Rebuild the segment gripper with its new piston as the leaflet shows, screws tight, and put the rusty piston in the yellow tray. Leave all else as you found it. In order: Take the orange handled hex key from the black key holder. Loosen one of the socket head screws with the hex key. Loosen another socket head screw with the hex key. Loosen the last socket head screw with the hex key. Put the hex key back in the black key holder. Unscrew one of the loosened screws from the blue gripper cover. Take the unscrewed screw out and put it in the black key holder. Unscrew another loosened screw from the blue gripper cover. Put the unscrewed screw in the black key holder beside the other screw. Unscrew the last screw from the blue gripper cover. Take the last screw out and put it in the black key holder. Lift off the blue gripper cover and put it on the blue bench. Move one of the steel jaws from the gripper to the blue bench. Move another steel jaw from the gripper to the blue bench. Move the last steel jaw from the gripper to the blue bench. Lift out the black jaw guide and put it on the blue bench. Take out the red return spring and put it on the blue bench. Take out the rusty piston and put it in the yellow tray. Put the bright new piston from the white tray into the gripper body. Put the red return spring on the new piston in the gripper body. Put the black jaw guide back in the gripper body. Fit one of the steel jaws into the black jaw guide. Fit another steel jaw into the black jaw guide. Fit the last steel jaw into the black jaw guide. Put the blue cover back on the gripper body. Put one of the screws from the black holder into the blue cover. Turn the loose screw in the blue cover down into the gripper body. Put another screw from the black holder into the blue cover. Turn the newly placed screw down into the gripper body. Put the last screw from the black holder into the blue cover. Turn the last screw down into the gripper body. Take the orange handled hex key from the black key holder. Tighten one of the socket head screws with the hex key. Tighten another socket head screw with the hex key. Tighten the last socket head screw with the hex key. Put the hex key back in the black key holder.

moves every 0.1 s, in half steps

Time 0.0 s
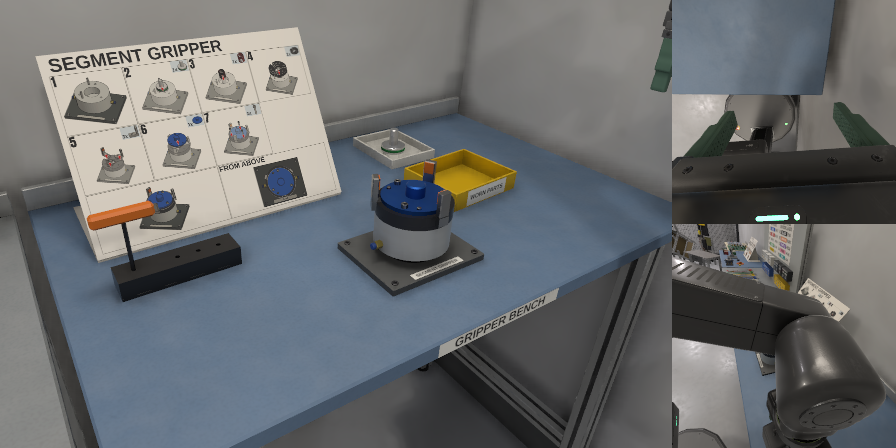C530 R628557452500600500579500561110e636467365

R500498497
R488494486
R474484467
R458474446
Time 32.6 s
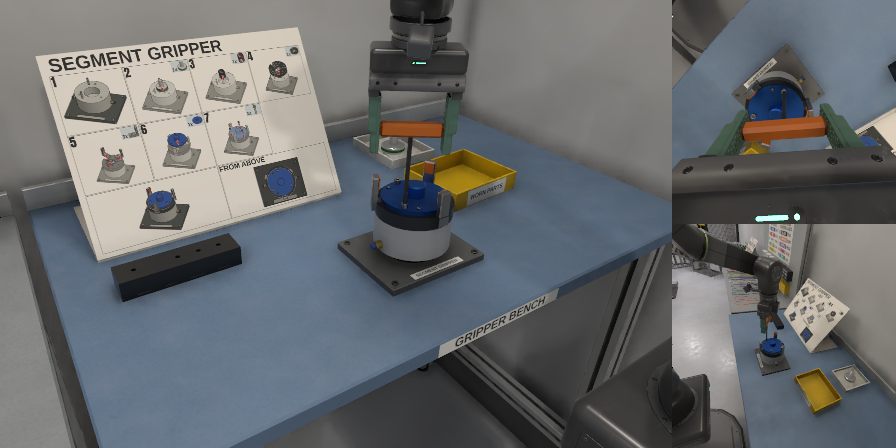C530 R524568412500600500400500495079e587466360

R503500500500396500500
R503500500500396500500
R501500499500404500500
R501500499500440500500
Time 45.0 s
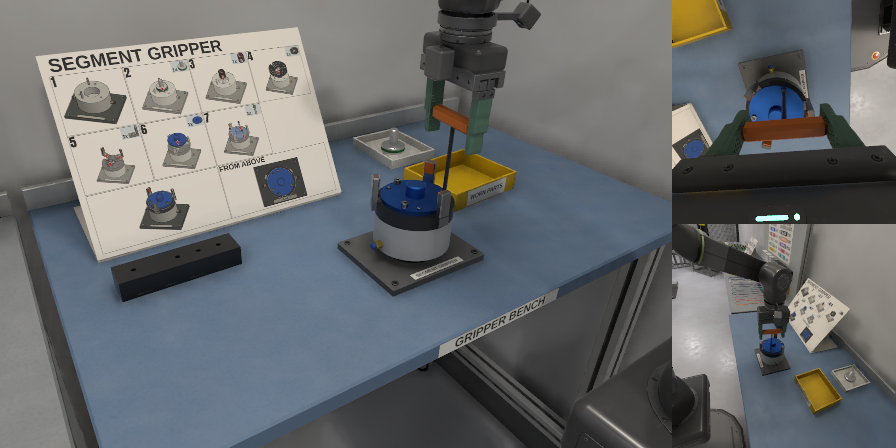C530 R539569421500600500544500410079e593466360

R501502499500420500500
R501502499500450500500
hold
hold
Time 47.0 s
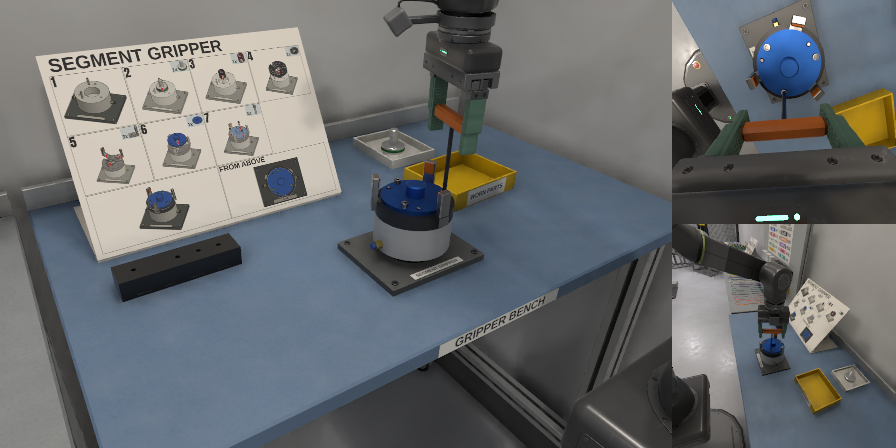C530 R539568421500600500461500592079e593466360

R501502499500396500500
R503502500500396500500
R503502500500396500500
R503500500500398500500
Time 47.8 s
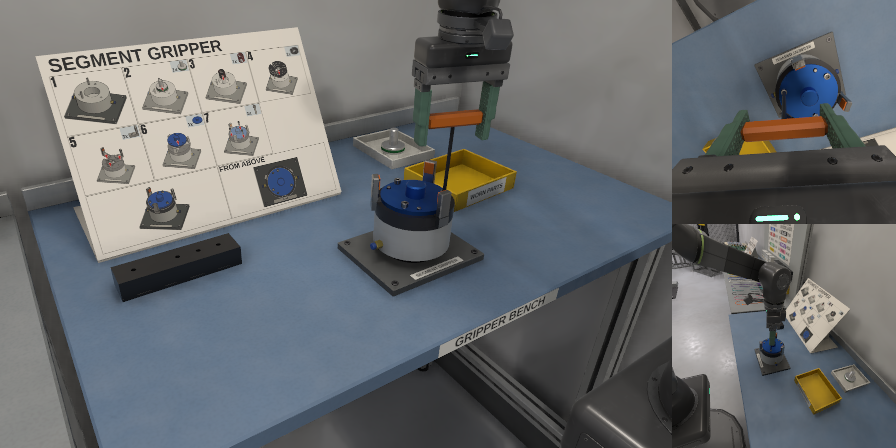C530 R539568421500600500407500464079e593466360

R503502500500404500500
R503502500500440500500
R503502500500478500500
hold
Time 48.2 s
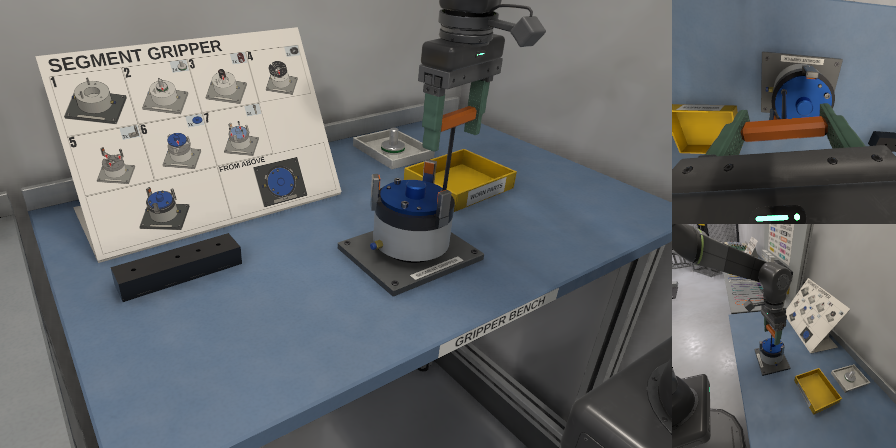C530 R540568421499600500426499432079e593465360

hold
R501494499500512497500
R501488499500530497500
R501488499500562500500
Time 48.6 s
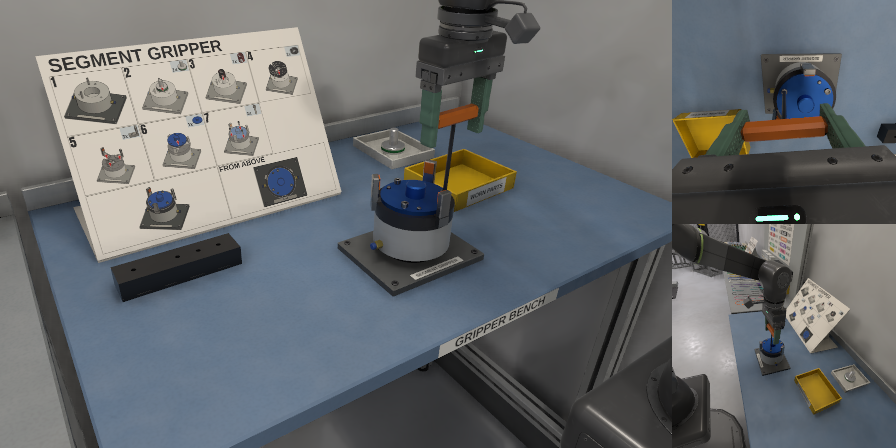C530 R539567421500600500420500440079e593465360

R501494499500592500500
R500498497500606500500
R499500499500608500500
R500500500500610500500
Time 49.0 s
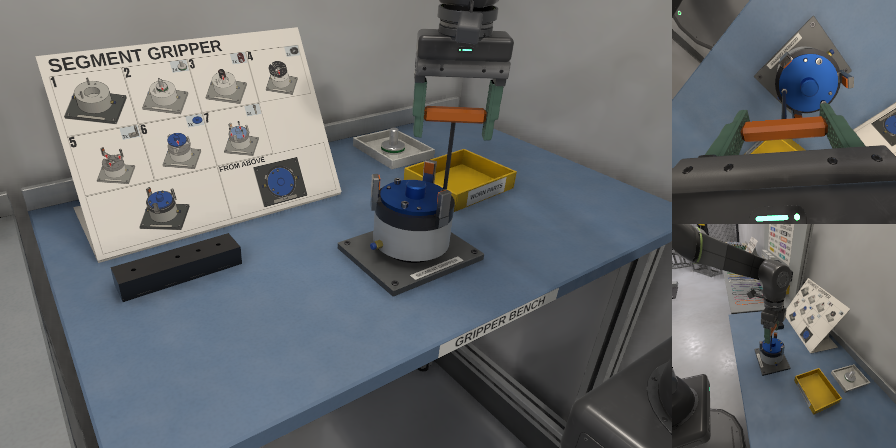C530 R539567421500600500402500519079e594465360

R500498500500610500500
R500498500500608500500
R500500500500608500500
R500500500500610500500
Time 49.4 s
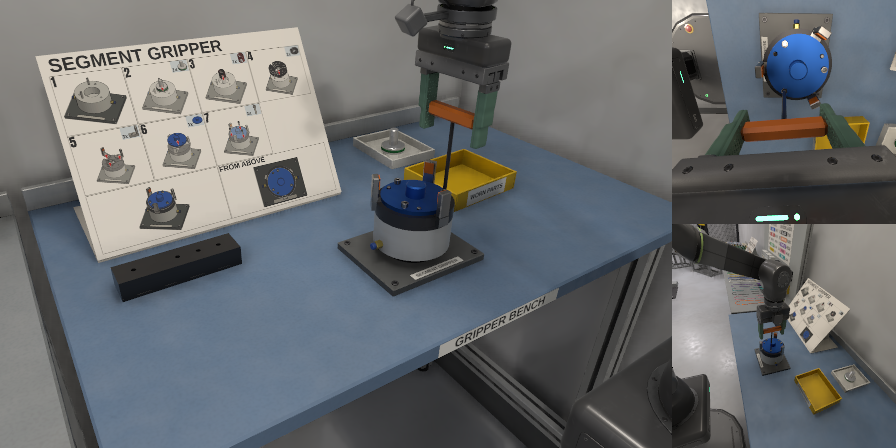C530 R539567421500600500447500585079e593465360

R500498500500610500500
R500498500500608500500
R501500501500608500500
R501500501500608500500
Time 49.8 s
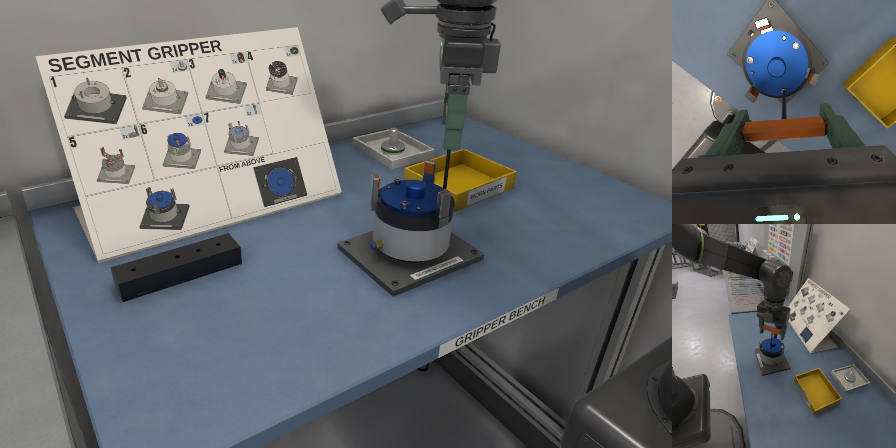C530 R539567421500600500515500599079e593465360

R501498501500610500500
R503498500500610500500
R501500499500608500500
R501500499500608500500
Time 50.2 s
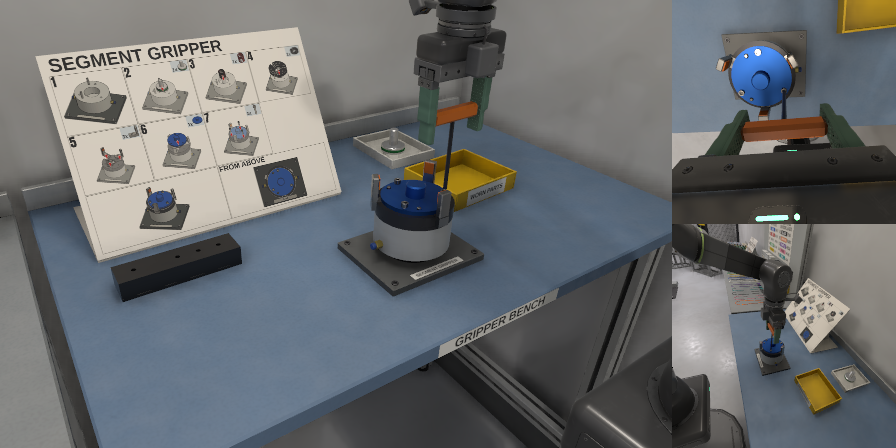C530 R539567422500600500582500557079e593465360

R500498500500610500500
R503498500501610501500
R503500500501608501500
R503500497500608500500
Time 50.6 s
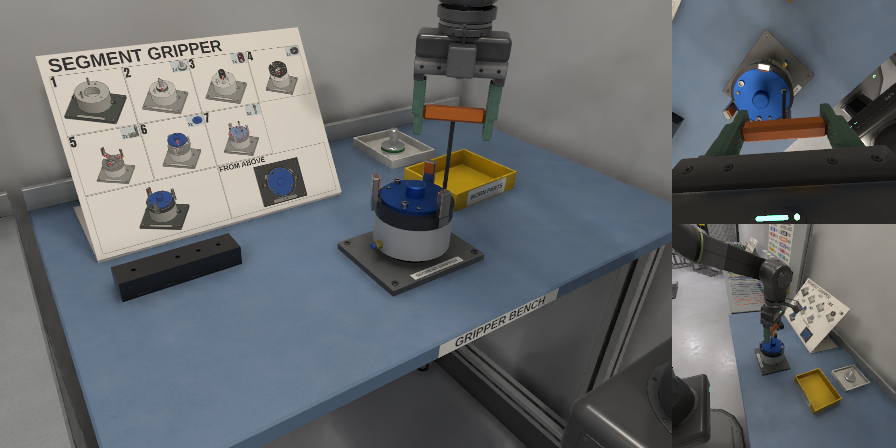C530 R539567422500600500595500470079e593465360

R501498499499610501500
R501498499500610500500
R501498499500608500500
R501500499500608500500
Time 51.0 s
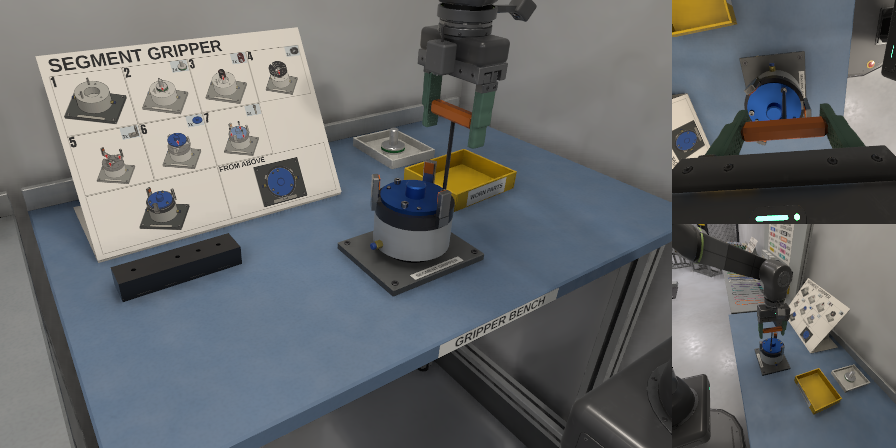C530 R539567421500600500552500415079e593465360

R503500500501602501500
R503498500501564501500
R501498499500524500500
hold
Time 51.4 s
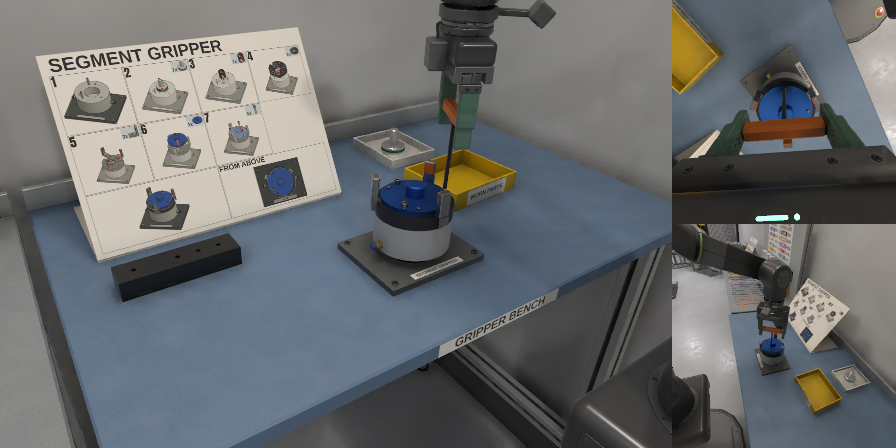C530 R539567421500600500506500400079e594465360

hold
R501502499
R501504499
R501508499500494500500
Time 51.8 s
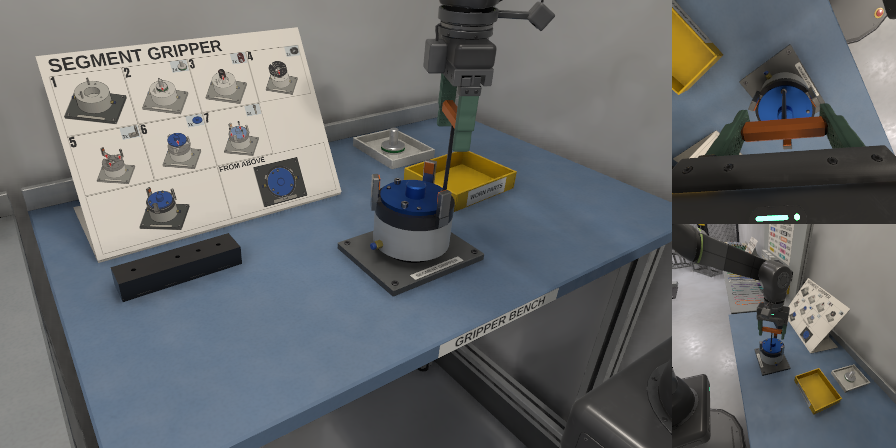C530 R539567421500600500506500400079e594465360

R500510500500482500500
R500508500500446500500
R500504500500410500500
R500502500500394500500
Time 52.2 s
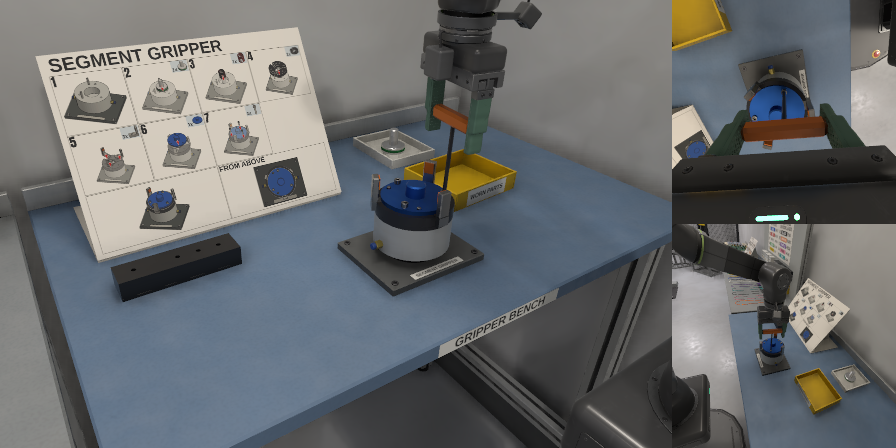C530 R539568421500600501551500414079e593466360

R500502500500390500500
R500502500500388500500
R500502500500388500500
R500502500499390499500
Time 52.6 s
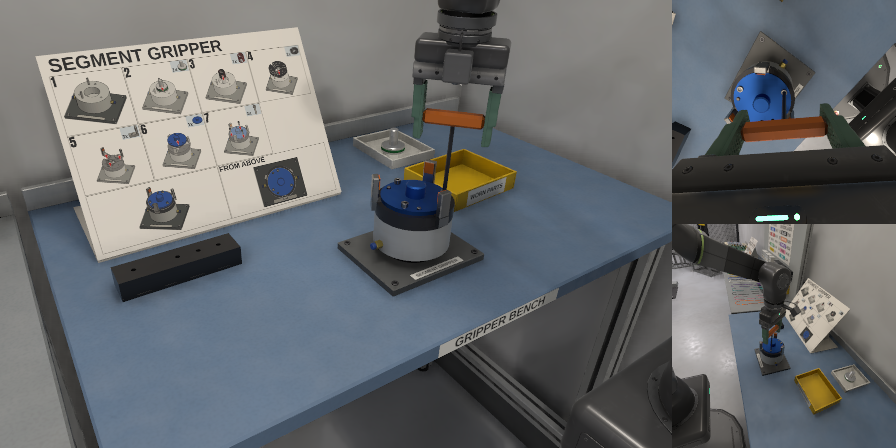C530 R539568422500600501598500479079e593466360

R500502500499390499500
R500502500500388500500
R500502500500388500500
R500502500500388500500
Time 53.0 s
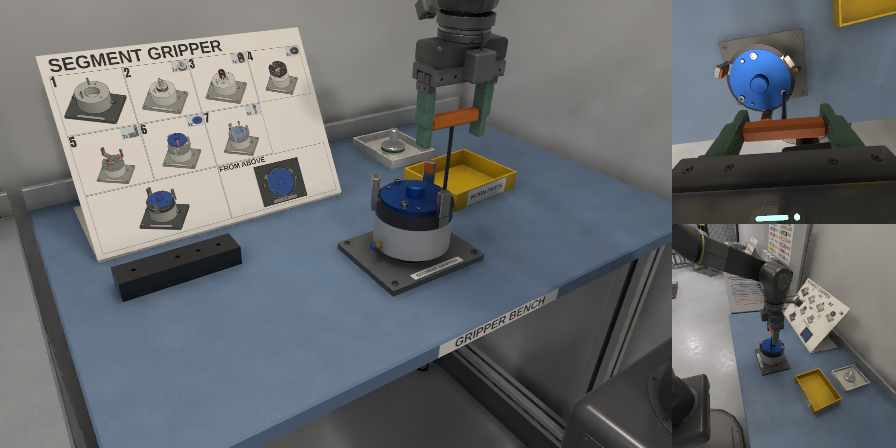C530 R539568421500600500582500557079e593466360

R501502499500390500500
R501502499500390500500
R501502499500388500500
R501502499500388500500
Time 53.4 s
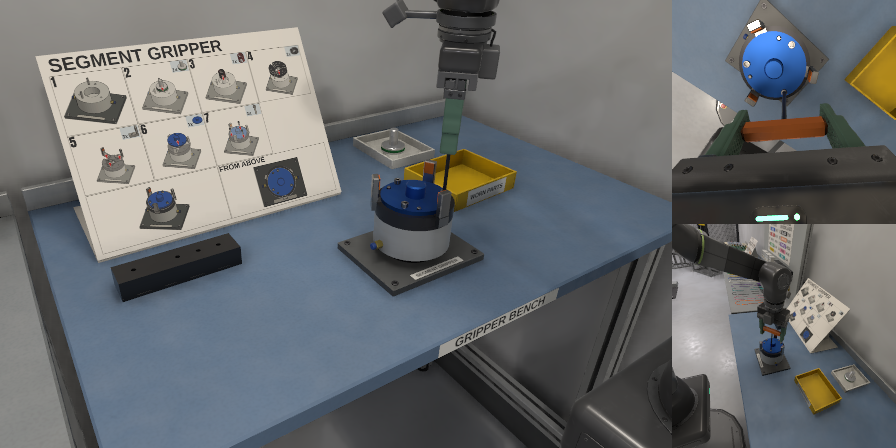C530 R539568421499600500514500599079e593466360

R501502499500390500500
R501502499501390499500
R501502499501388499500
R501502499500388500500
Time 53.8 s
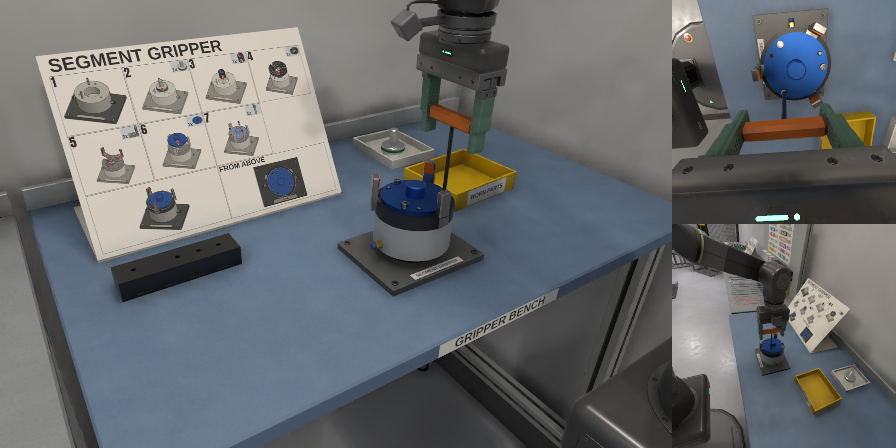C530 R539568421500600500437499578079e593466360

R503502500500388500500
R503502500500388500500
R503502500500390500500
R501502499500390500500
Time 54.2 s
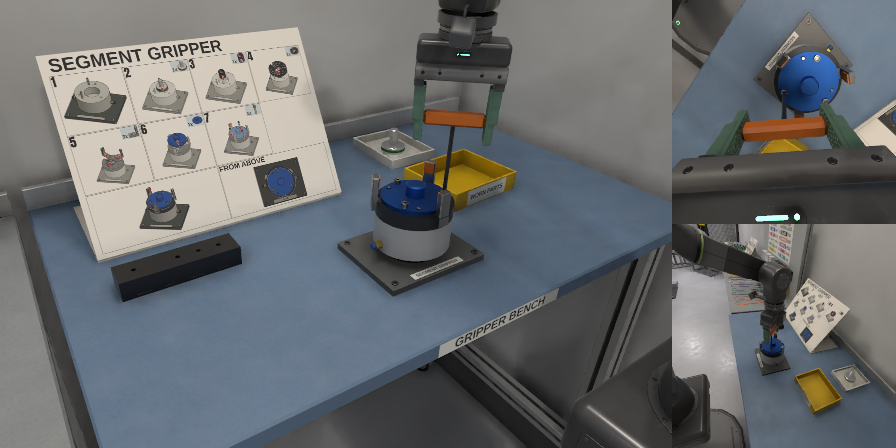C530 R539568421499600500401499517079e593466360

R501502499500388500500
R501502499500388500500
R501502499500396500500
R500502500500434500500
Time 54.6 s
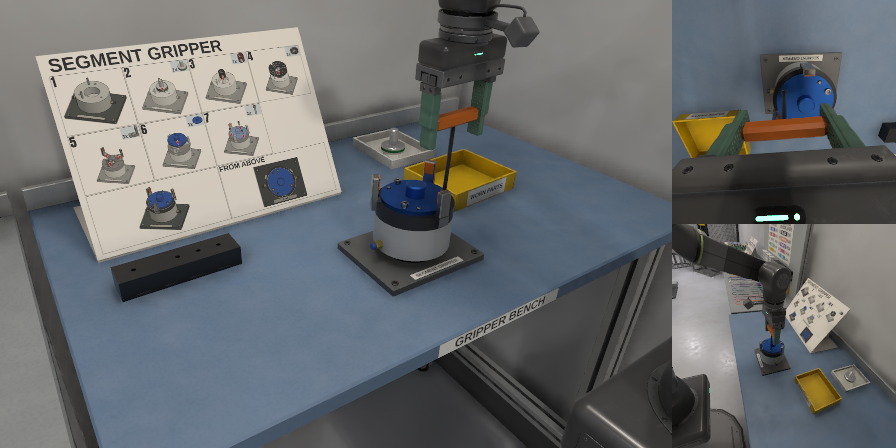C530 R539568421500600500419500441079e593465360

hold
hold
hold
R503492500500510500500
R500480500500522500500
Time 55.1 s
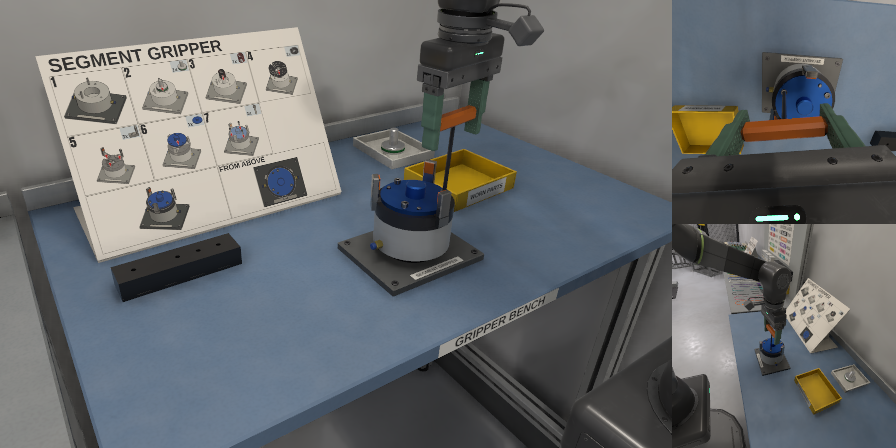C530 R539568421500600500424500435079e593465360

R487464496500526500500
R470458491500526500500
R443464487500530500500
R420476485500536500500
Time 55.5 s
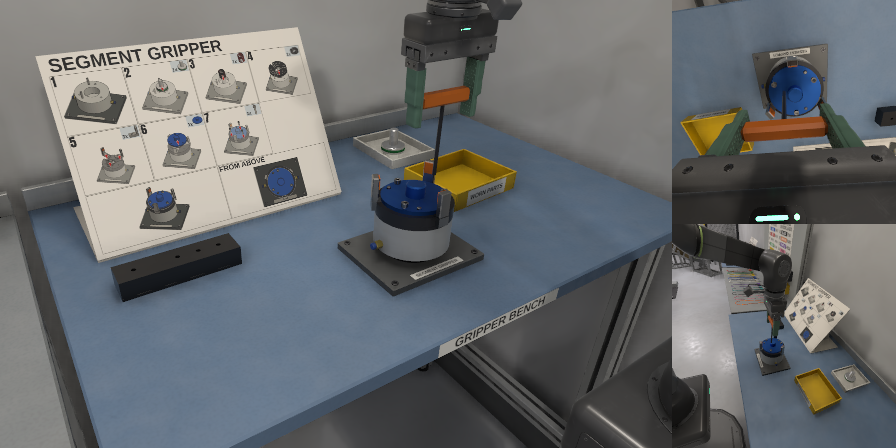C530 R533560420500600500412500452079e593465359

R403490483500540500500
R398498480499542501500
R396504479499542501500
R396508479499542501500
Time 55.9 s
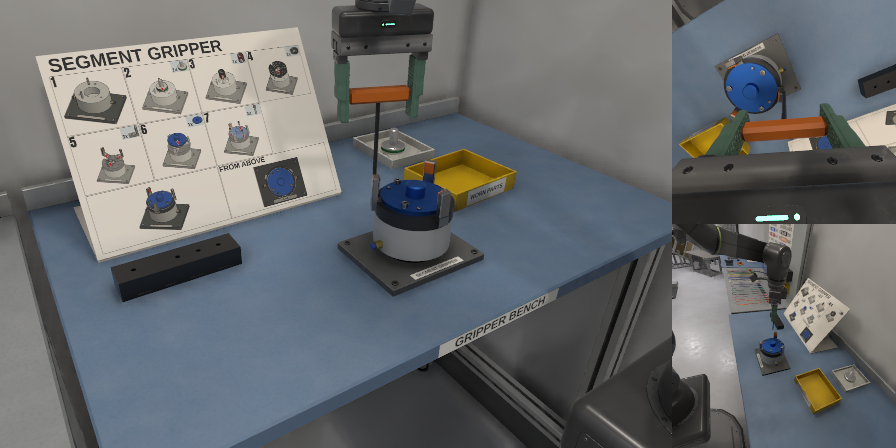C530 R511559415501600500402501481079e580469363

R399512479501542501500
R403514477501542501500
R405514476500542503500
R402516476499542501500
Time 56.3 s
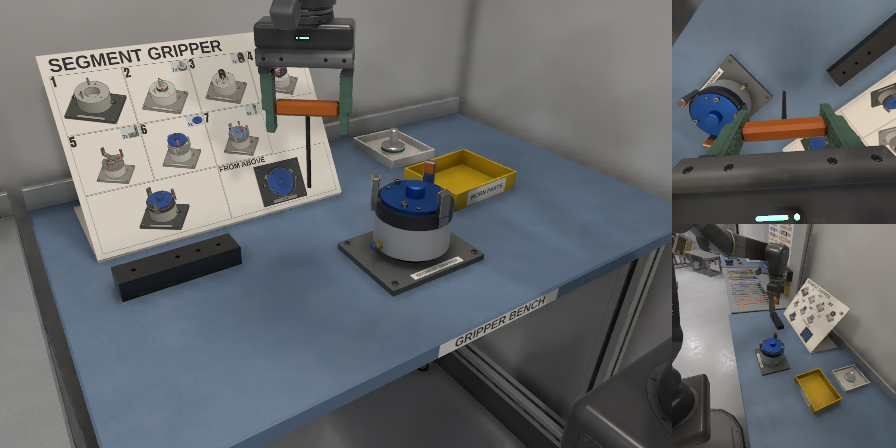C530 R492562411501600500400501509079e564474365

R402518479499542501500
R402520481501542501500
R405524481501542501500
R405528479500542503500
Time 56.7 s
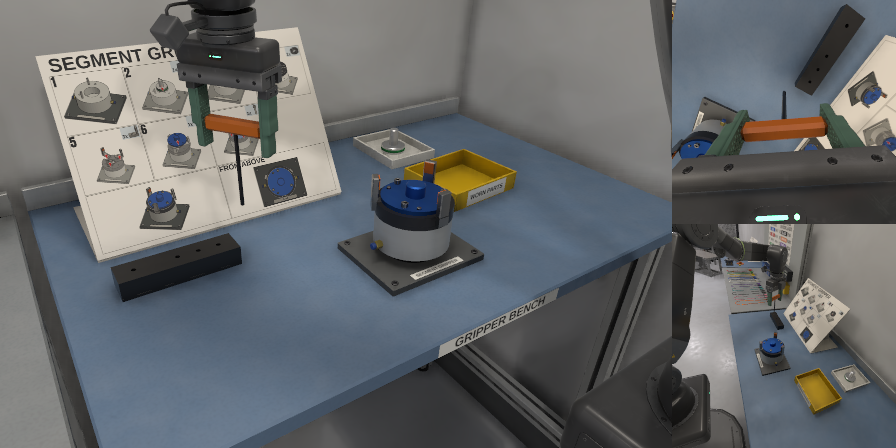C530 R467567406501600500410500543079e547484366

R405528479499542501500
R403528480499542501500
R405536481500542500500
R409544483501542501500
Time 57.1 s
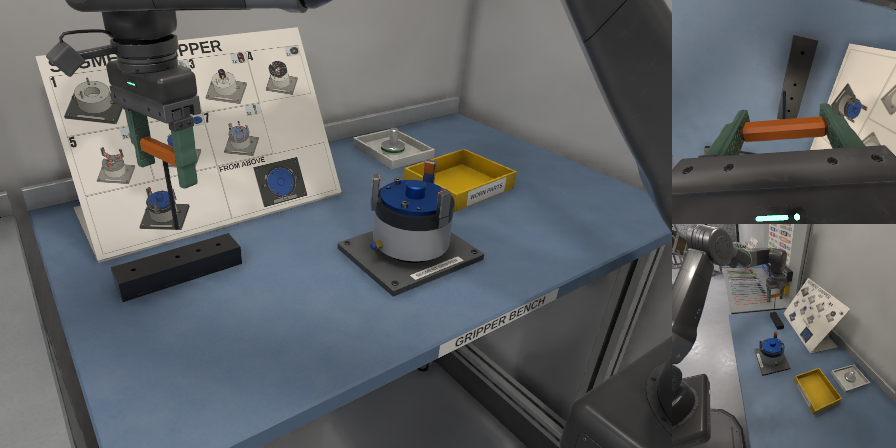C530 R446574402501600500428501569079e530499366

R423546485500538503500
R442544486500532503500
R470536491500520503500
R491530497500508500500
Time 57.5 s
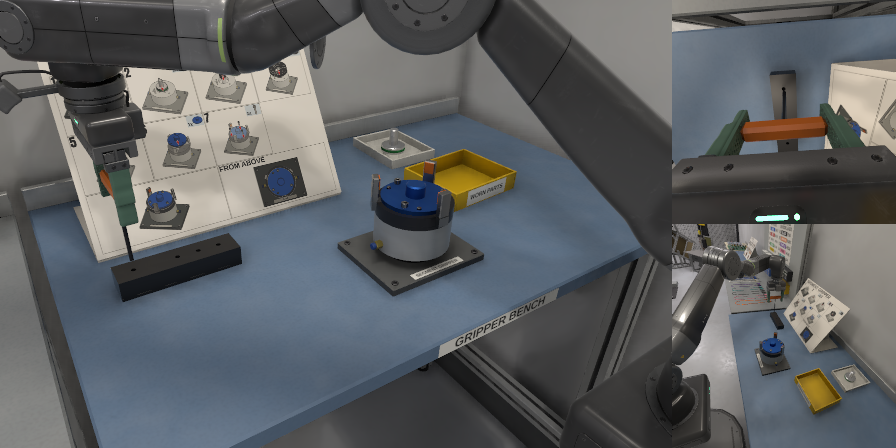C530 R433584399500600500445500584079e519513366

R503514500500502500500
hold
hold
hold
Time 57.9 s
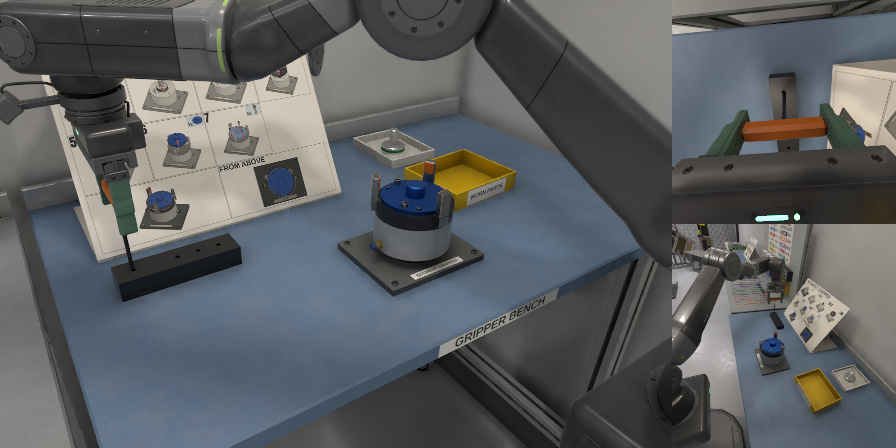C530 R433586399500600500446500584079e518513366

hold
hold
R506498500
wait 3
R501500499
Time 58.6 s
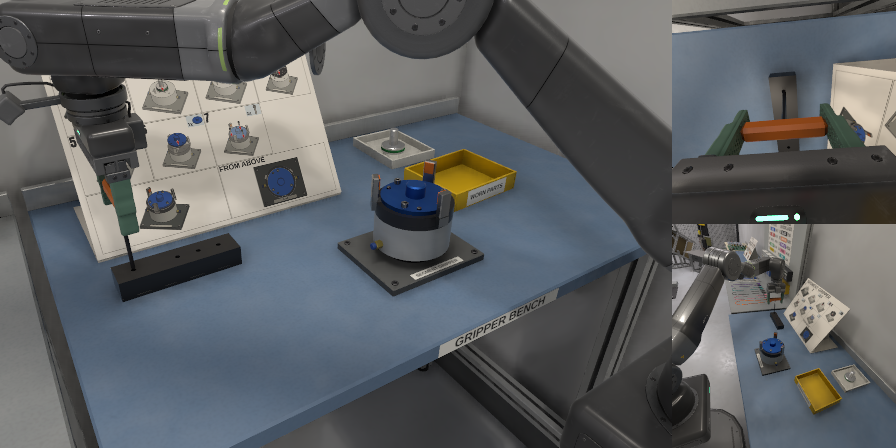C530 R433586399500600500446500584079e519513366

R504502498
R504506498
R504508498
R503506500
